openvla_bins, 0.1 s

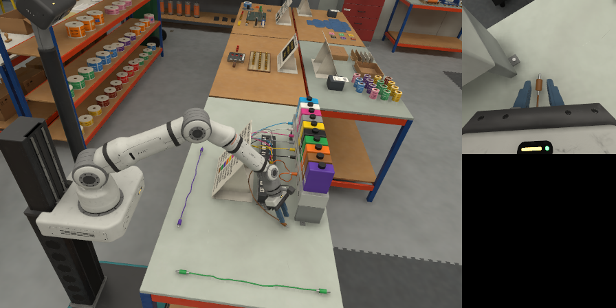R 226 269 1324, 35 88 33, -56 48 -67, 30. Base. Camera 1066, 7 -78 -62

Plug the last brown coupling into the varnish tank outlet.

128 131 130 128 130 130 68 128 128 128
